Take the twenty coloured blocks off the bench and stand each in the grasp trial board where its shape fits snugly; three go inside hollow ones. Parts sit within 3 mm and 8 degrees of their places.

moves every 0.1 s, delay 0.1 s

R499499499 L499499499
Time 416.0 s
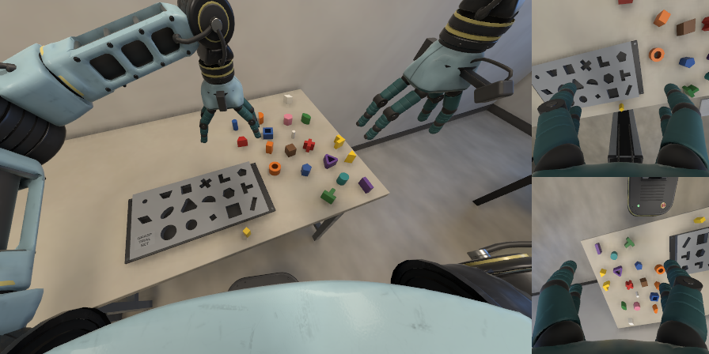C557 R564558317499600500401499487112t519434631i519566631m481566631r481434631e611509257 L477576334501600499599500513112t519566631i519434631m481434631r481566631e416536289

R502500500
R512504503501501500500
R529513509503503501500 L499500498
R548526514504504502500
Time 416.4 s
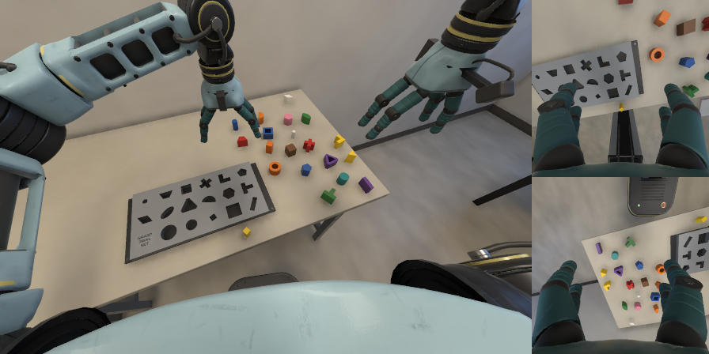C557 R566558318499600501401499488112t519434631i519566631m481566631r481434631e611510257 L477576334501600499599500513112t519566631i519434631m481434631r481566631e416536289

R561543517504503502500e527547491
R564563517e527559494
R555579516501496500500e523568500
R537590513499491499500e516572508
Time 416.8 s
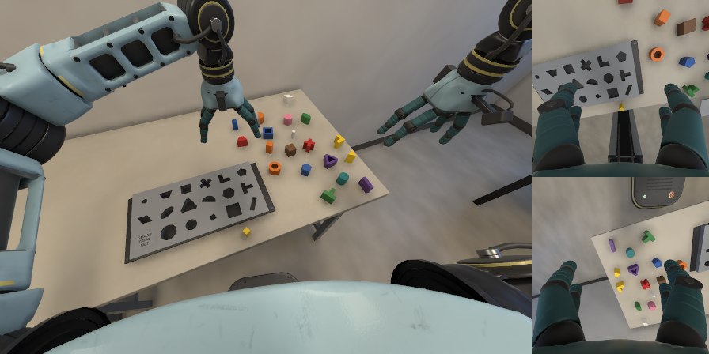C557 R585573324495600505401496491112t519434631i519566631m481566631r481434631e620525254 L477576334501600499599500513112t519566631i519434631m481434631r481566631e415536290

R516591511498486497500e508570516
R498583509497484496500e501565520
R488567507498484495500e496554520
R485546505499487496500e494538517
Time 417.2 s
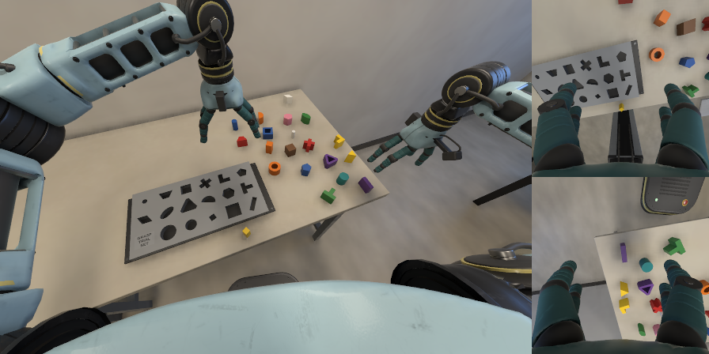C557 R591603329496600501403496476112t519434631i519566631m481566631r481434631e624548257 L476576334501600499599500513112t519566631i519434631m481434631r481566631e415536289

R489526503
R494510500501496499500
R498503499
hold
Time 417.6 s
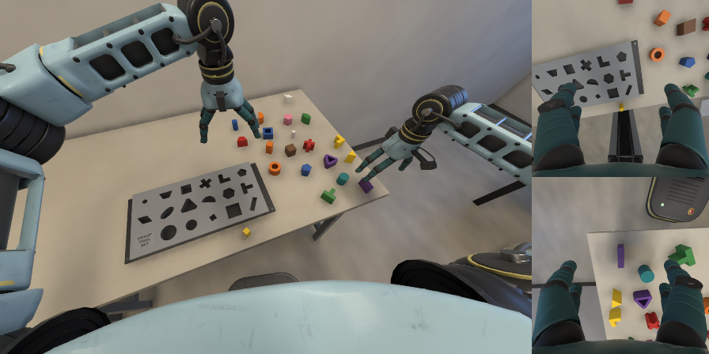C557 R588612330498600500405499467112t519434631i519566631m481566631r481434631e622557261 L477576334500600499599500513112t519566631i519434631m481434631r481566631e415536289

hold
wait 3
R499498498
R499498497
hold
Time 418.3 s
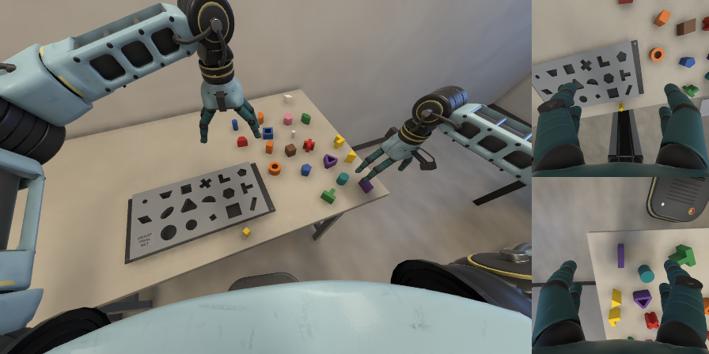C557 R588612330498600500406499467112t519434631i519566631m481566631r481434631e622556261 L477576334500600499599500513112t519566631i519434631m481434631r481566631e415536289

hold
hold
R499511498t500502500i500498500m500498500r500502500 L490501495
R499524498t500512500i500488500m500488500r500512500 L478502490
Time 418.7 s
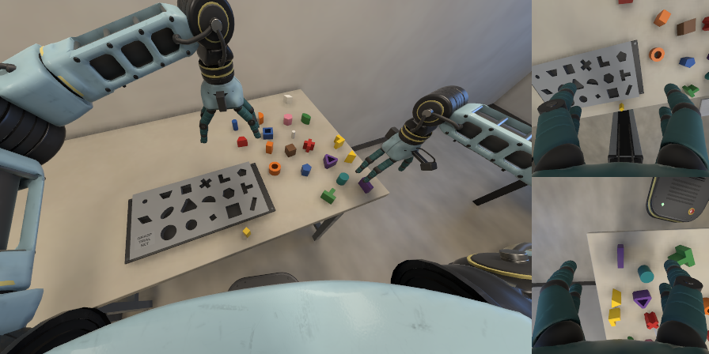C557 R588612330498600500406499467112t519434631i519566631m481566631r481434631e623556261 L476576334500600499599500513112t519566631i519434631m481434631r481566631e415536289

R498534498 L461505483
R497535498500500499500t500511500i500489500m500489500r500511500 L447507477
R498527498t500511499i500490499m500490499r500510499 L436510473
R499519498t500511500i500489500m500489500r500511500 L429511472
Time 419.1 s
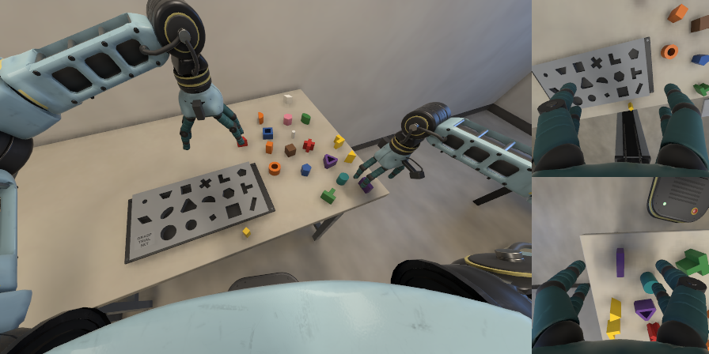C557 R588622329499600500406499467091t519447631i519554631m481554631r481446631e622559261 L464578329501600500599499513112t519566631i519434631m481434631r481566631e405538285

R500509498t500511500i500489500m500489500r500511500 L427512470
Rt500512500i500488500m500488500r500512500 L427512469
Rt500512500i500489500m500489500r500511500 L427511468
Rt500512500i500489500m500489500r500511500 L427511468
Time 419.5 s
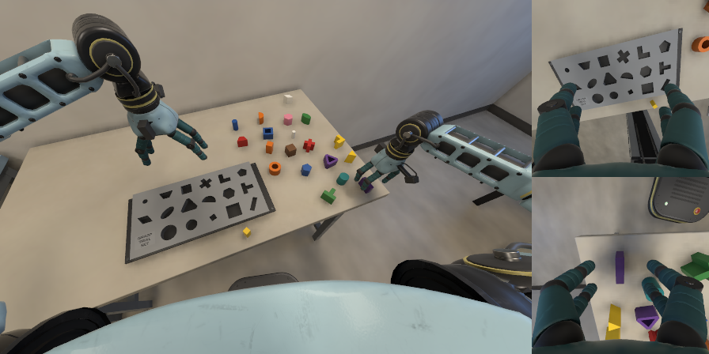C557 R588626329499600500406499467064t519461631i519541631m481541631r481459631e622560261 L440582319501600500599499513112t519566631i519434631m481434631r481566631e387542270

Rt500512500i500488500m500488500r500512500 L426512469
Rt500512500i500488500m500488500r500512500 L426514469
Rt500505500i500488500m500488500r500512500 L426517469
Rt500505500i500494500m500494500r500506500 L429521470
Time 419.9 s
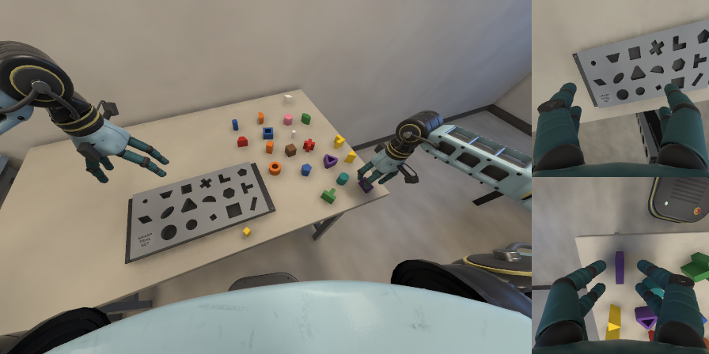C557 R588626329499600500406499467037t519476631i519528631m481528631r481472631e622560261 L416587310501600500599499513112t519566631i519434631m481434631r481566631e375546249

Rt500501500 L436523472
Rt500508498i500491497m500491497r500509497 L445523475
Rt500501500i500498500m500498500r500502500 L459521481
L471518486
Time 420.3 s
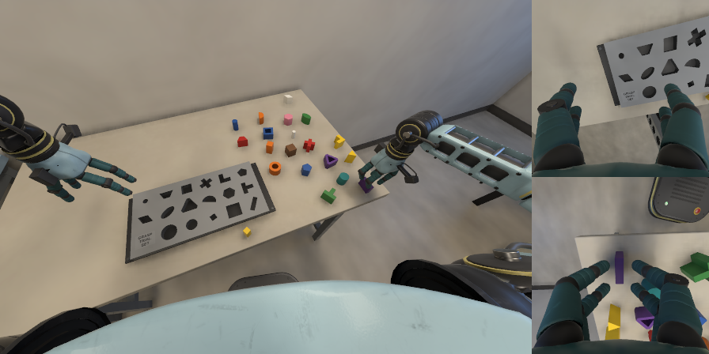C557 R588626329499600500406499467024t519480630i519521631m481521631r481479631e622561262 L396594301501600500599499513112t519566631i519434631m481434631r481566631e372549230

Ri500502501m500502501r500498501 L484513492
L491508496
hold
R500500499
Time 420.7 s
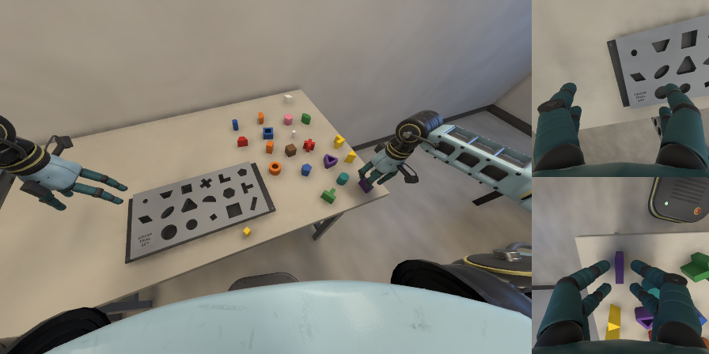C557 R588626329499600500406499467027t519479631i519521631m481521631r481479631e622561262 L390598299501600499599499513112t519566631i519434631m481434631r481566631e372549224

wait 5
R501500499
L501500498
hold
hold
L500499499
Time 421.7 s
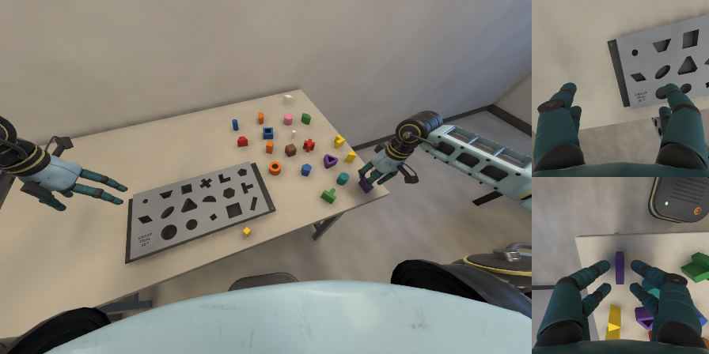C557 R588626329499600500406499467027t519479631i519521631m481521631r481479631e622561262 L390599298501600499599500513112t519566631i519434631m481434631r481566631e372549224

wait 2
R500502500
R501505501
R501510501
R500514500
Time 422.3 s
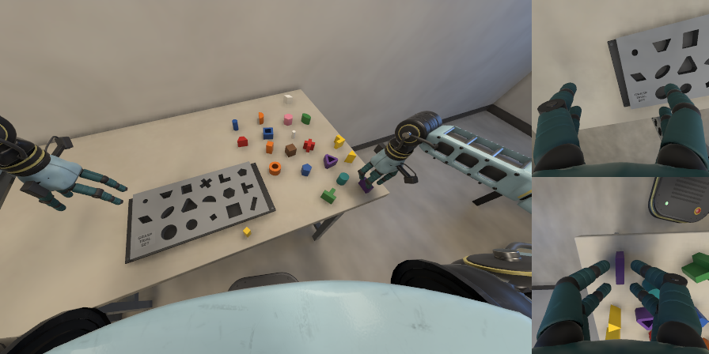C557 R588627330499600500406499467027t519479631i519521631m481521631r481479631e622561262 L390599298501600499599500513112t519566631i519434631m481434631r481566631e372549224

R500514499
R500512499
R501507499
hold
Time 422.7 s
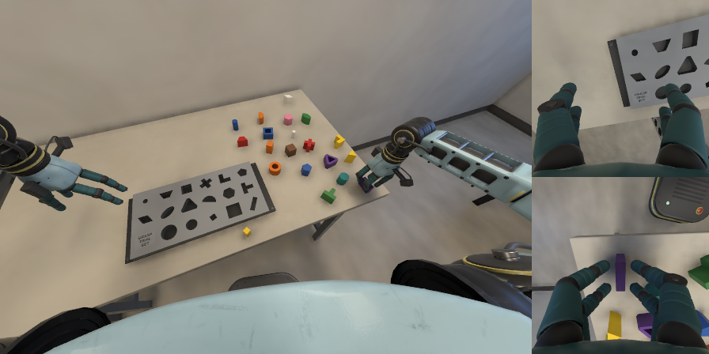C557 R588631330499600500406499467027t519479631i519521631m481521631r481479631e622563262 L390599298501600499599500513112t519566631i519434631m481434631r481566631e371549224

hold
R500500499
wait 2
Rt500505500i500495500m500495500r500505500
R500500499
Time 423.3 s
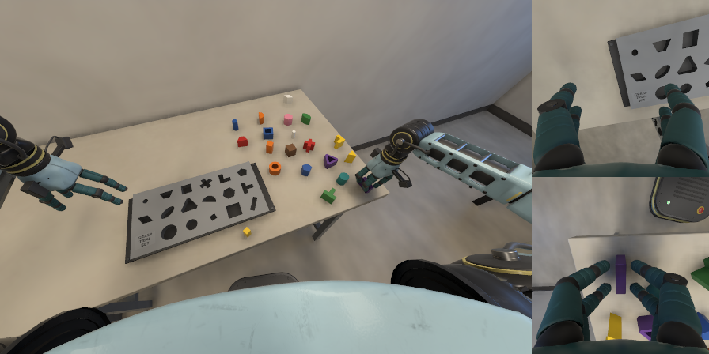C557 R589632330499600500406499467027t519479631i519521631m481521631r481479631e621564262 L390599298501600499599500513112t519566631i519434631m481434631r481566631e372549224

Rt500505500i500495500m500495500r500505500
Rt500505500i500495500m500495500r500505500
Rt500505500i500495500m500495500r500505500
Rt500505500i500495500m500495500r500505500
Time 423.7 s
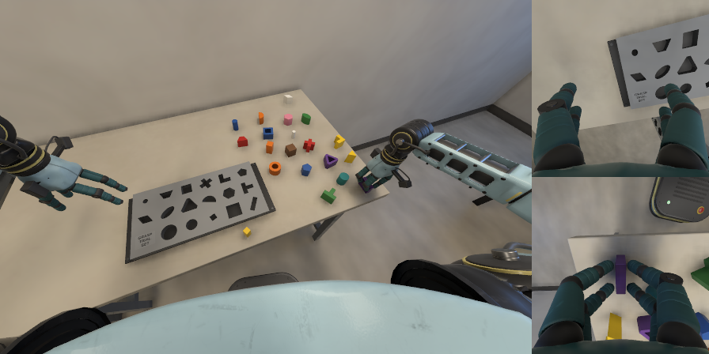C557 R589632330499600500406499467016t519484631i519516631m481516631r481484631e621564262 L390599298501600499599500513112t519566631i519434631m481434631r481566631e371549224

Ri500497500m500495500r500505500
Rt500503499i500496499m500496499r500504499
Rt500507497i500490496m500490496r500510496
Rt500510495i500483492m500484492r500515492
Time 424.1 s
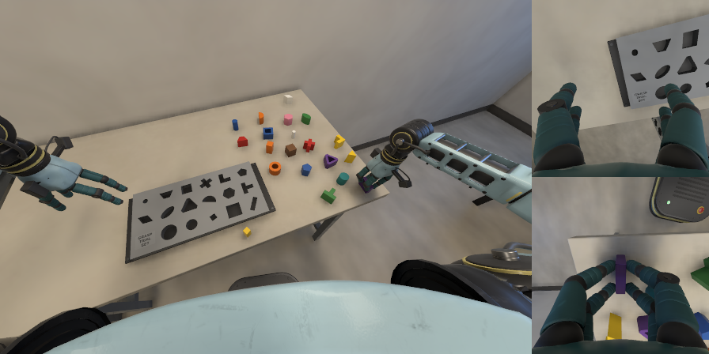C557 R589632330499600500406499467011t519487632i519514632m481514632r481487632e621564262 L390599298501600499599500513112t519566631i519434631m481434631r481566631e372549224

Rt500511495i500482492m500483492r500516492
R500499500
R500493500t500510496m500485493
R499483499500499500500
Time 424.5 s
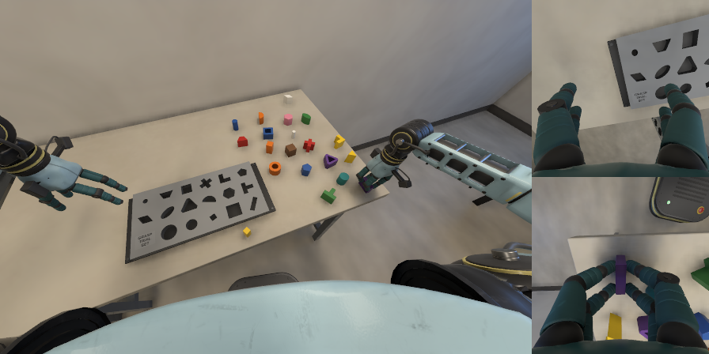C557 R588632330499600500406499467009t519488631i519513631m481512631r481488631e621564262 L390599298501600499599500513112t519566631i519434631m481434631r481566631e371549224

R491472497500495500500
R476463494500488500500
R459465490500478500500
R445475489500468500500
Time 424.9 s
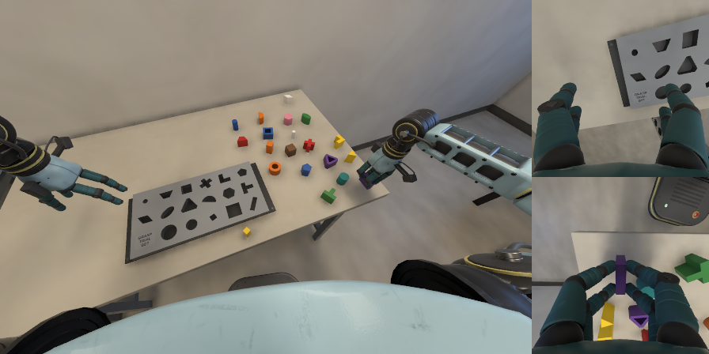C557 R584623329499600500408499460009t519488631i519513631m481513631r481488631e622562262 L390599298501600499599500513112t519566631i519434631m481434631r481566631e371549224

R438486489500461500500
R438495488500457501500
R442499487500456501500
R445501486500455501500
